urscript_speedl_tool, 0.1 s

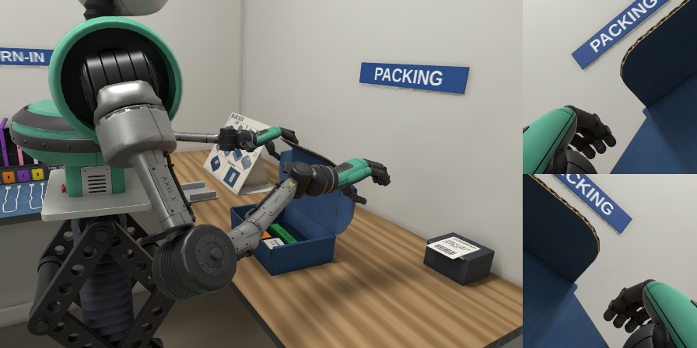R 275 299 859, 68 66 32, 60 -75 29, 46, tips 10 16 124, 21 77 125, 4 77 125, -13 79 121, -27 80 110. L 105 300 1217, 67 66 32, -60 75 -28, 46, tips 11 -17 124, 21 -78 125, 4 -78 125, -12 -78 122, -28 -80 109. Base. Camera 524, 1 30 95, 100 -4 0

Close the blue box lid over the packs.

speedl(in_tool([0.043, -0.057, -0.041, 0.41, 0.28, -0.10]), a=5) # right
rq_move(130) # right
set_thumb([0.014, 0.003, 0.006]) # right
set_index([0.000, 0.000, 0.000]) # right
set_middle([0.000, 0.000, 0.000]) # right
set_ring([0.000, 0.000, 0.000]) # right
set_little([0.000, 0.000, 0.000]) # right
speedl(in_tool([0.040, 0.049, -0.048, -0.37, 0.34, 0.14]), a=5) # left
rq_move(131) # left
set_thumb([0.011, 0.002, -0.003]) # left
set_index([0.000, 0.000, 0.000]) # left
set_middle([0.000, 0.000, 0.000]) # left
set_ring([0.000, 0.000, 0.000]) # left
set_little([0.000, 0.000, 0.000]) # left
set_base([0.000, 0.000, 0.00])
